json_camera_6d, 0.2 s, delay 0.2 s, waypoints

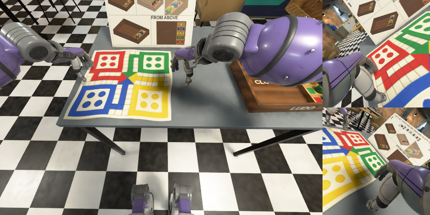R 73 -120 470, -2 49 87, -45 -78 43, 67, tips 15 6 124, 24 88 125, 6 88 125, -10 40 66. L -318 -155 539, 0 50 87, -4 87 -50, 67, tips 15 -6 124, 21 -88 125, 4 -88 125, -12 -88 122. Base. Head 0 60. Camera 428, 0 -50 -87
{"right": {"position": [0.073, -0.120, 0.470], "rotation": [-0.895, 0.379, -0.235, -0.445, -0.783, 0.434], "gripper": 0.067, "thumb": [0.015, 0.006, 0.124], "index": [0.024, 0.088, 0.125], "middle": [0.006, 0.088, 0.125], "ring": [-0.010, 0.040, 0.066]}, "left": {"position": [-0.318, -0.155, 0.539], "rotation": [0.999, 0.031, -0.018, -0.036, 0.867, -0.498], "gripper": 0.067, "thumb": [0.015, -0.006, 0.124], "index": [0.021, -0.088, 0.125], "middle": [0.004, -0.088, 0.125], "ring": [-0.012, -0.088, 0.122]}, "base": [0.000, 0.000, 0.000], "head": [0.002, 1.048]}

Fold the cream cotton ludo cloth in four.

{"right": {"position": [0.023, -0.150, 0.499], "rotation": [-0.988, 0.131, -0.085, -0.156, -0.861, 0.485], "gripper": 0.067, "thumb": [0.015, 0.005, 0.124], "index": [0.024, 0.088, 0.125], "middle": [0.006, 0.088, 0.125], "ring": [-0.010, 0.040, 0.065]}, "left": {"position": [-0.319, -0.155, 0.538], "rotation": [0.999, 0.030, -0.019, -0.036, 0.867, -0.498], "gripper": 0.067, "thumb": [0.015, -0.006, 0.124], "index": [0.021, -0.088, 0.125], "middle": [0.004, -0.087, 0.125], "ring": [-0.012, -0.088, 0.122]}, "base": [0.000, 0.000, 0.000], "head": [0.002, 1.048]}
